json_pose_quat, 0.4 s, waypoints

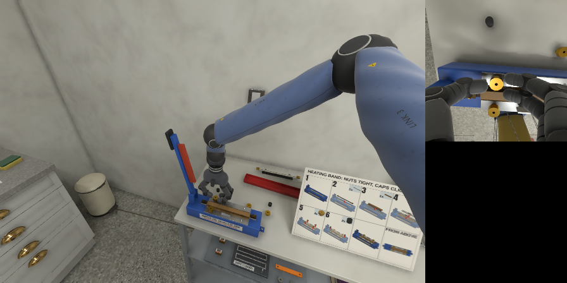R 715 92 84, 0 0 -100, -17 -99 0, 25, tips 0 -25 159, 15 23 161, -15 23 160. Camera 146 12 767, 83 14 -54, 16 -99 0
{"arm": {"position": [0.715, 0.092, 0.084], "rotation": [0.000, -0.996, 0.084, 0.000], "gripper": 0.025, "thumb": [0.000, -0.025, 0.159], "index": [0.015, 0.023, 0.161], "middle": [-0.015, 0.023, 0.160]}}

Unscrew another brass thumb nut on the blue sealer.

{"arm": {"position": [0.715, 0.093, 0.084], "rotation": [-0.002, -0.885, 0.466, 0.000], "gripper": 0.026, "index": [0.015, 0.024, 0.161]}}
